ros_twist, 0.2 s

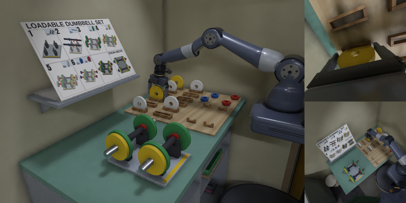R 729 -5 58, 14 1 -99, -99 1 -14, 110. Base. Camera 25 1067 517, 53 -76 -37, -83 -56 -3

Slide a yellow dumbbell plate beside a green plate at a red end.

twist: {linear: {x: 0.002, y: 0.001, z: -0.008}, angular: {x: 0.00, y: 0.00, z: 0.00}}
gripper: {position: 0.110}
cmd_vel: {linear: {x: 0.000, y: 0.000}, angular: {z: 0.00}}
